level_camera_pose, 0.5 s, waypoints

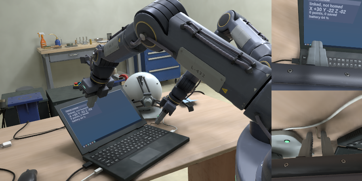R 66 495 1179, -60 79 11, -18 0 -98, 16. L -191 300 923, -41 82 41, 71 0 71, 0. Camera 1262, -2 27 96, 100 8 0
R516624545440579511482500402016 L452575481459582541571500571000

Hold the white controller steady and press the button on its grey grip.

R519620544
